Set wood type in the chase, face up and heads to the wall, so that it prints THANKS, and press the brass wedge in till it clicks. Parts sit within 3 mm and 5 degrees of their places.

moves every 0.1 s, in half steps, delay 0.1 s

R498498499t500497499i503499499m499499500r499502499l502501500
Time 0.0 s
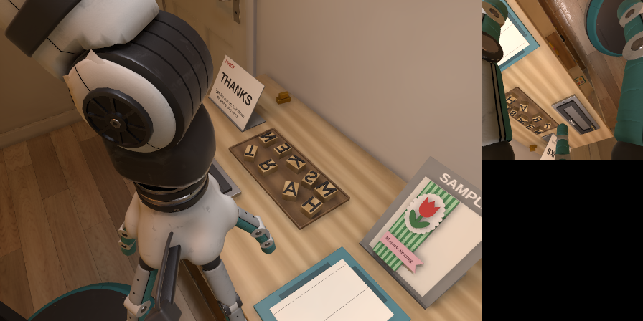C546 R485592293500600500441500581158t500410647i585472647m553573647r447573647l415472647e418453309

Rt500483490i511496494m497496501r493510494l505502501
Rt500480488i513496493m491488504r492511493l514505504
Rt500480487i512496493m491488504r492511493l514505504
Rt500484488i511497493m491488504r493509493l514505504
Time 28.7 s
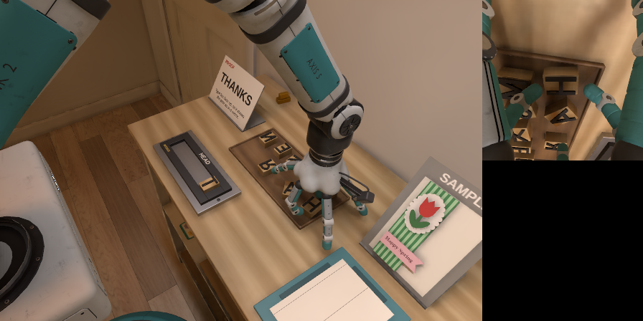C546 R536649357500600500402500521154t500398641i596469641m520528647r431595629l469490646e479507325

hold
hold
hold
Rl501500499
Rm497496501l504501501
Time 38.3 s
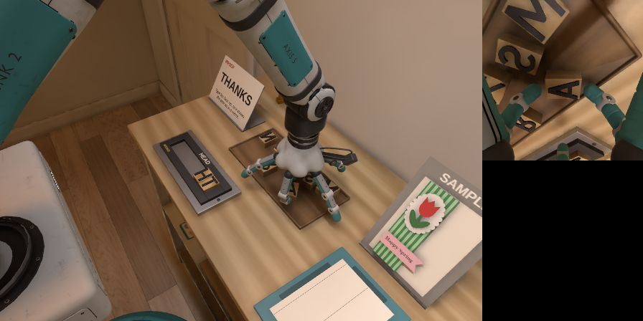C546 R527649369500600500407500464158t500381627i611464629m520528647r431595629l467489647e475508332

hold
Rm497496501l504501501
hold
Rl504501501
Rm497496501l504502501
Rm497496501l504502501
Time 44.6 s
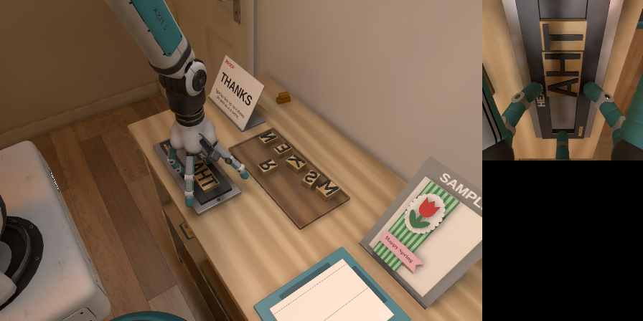C546 R471646384500600500407500537153t500381627i611464629m521529650r441580642l465489650e447495340

Rm500501499r507491505l500500499
Rm500499498r507491504l501500498
Rm499499498r507491504
R499494497m499498498r507491503l501501498
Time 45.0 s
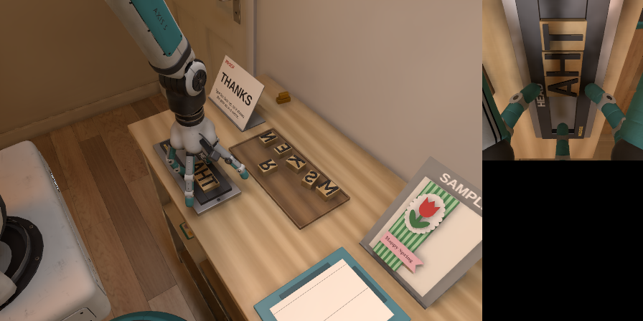C546 R471646384500600500407500537145t500381627i611464629m521529648r449570647l465489648e447495340

R501480498r507491503l501501499
R506464501r507491502l501501499
R522462510r507491502
R541472521r505492501
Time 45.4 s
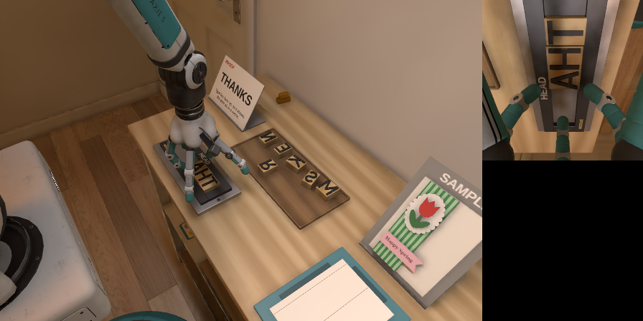C546 R472642384500600501407500537135t500381627i611464629m521528647r457559650l466489647e445493337

R563486536r504493501
R582494547r503495500
R592500554500502500500r503496500
R597502557
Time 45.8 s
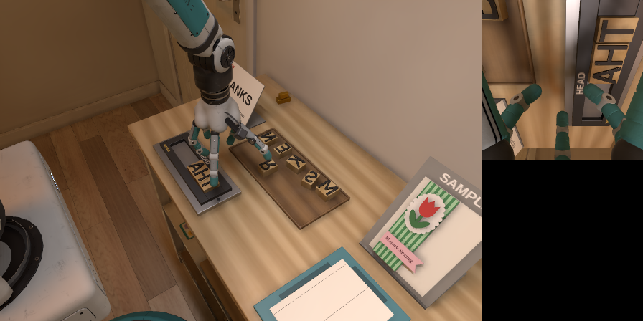C546 R487639393499600500407499537129t500381627i611464629m521528647r462552651l467490647e450496339

R597504557r502497499
R596506554r502497499
R584508548
R569510541r502497499
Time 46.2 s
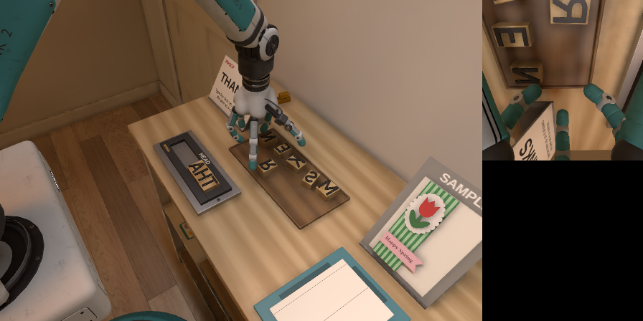C546 R507641406499600500407499537126t500381627i611464629m521528647r465548650l467490647e461507346

R545516526r502497499
R525520512r502497499
R510512502r502497499
Rr502497499
